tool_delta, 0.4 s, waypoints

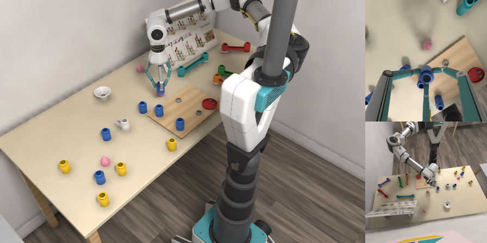R -103 991 1199, 0 100 0, 94 0 -33, 30, tips 0 -21 198, 20 11 199, -18 11 198. Base. Camera 1873, 0 71 70, 100 0 0

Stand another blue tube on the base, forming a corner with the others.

R539560518500500501485t500511497i479489492m519493493 B500500500
